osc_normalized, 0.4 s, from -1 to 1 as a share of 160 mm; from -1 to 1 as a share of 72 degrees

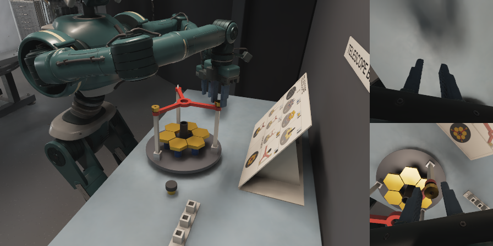R 478 -12 1036, 1 -2 -100, 80 -60 2, 33. L 358 318 911, 0 0 -100, 87 -50 0, 28. Base. Camera 622 -753 1382, -28 82 -50, 94 33 1

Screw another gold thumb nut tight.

[-0.003, -0.001, -0.002, -0.003, -0.005, 0.010, 0.99, 0.000, 0.000, 0.000, 0.000, 0.000, 0.000, 0.49, 0.000, 0.000, 0.000]
